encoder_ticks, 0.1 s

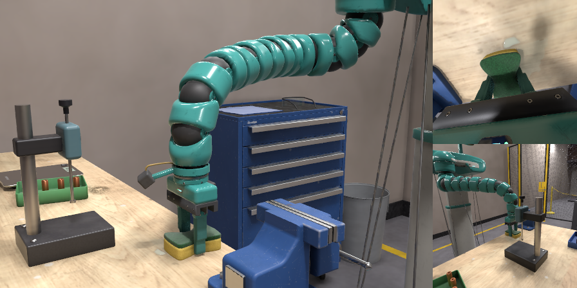R joints 31 30 -29 -2 -1 -27 27, 724 -46 16, 0 0 -100, 0 -100 0, 44. Torso joints 725. Camera 1131 670 371, -53 -82 -20, -84 54 -1
2396,2387,1719,2027,2038,1736,2360,44,725

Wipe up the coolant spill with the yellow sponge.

2377,2385,1725,2029,2035,1736,2365,42,725
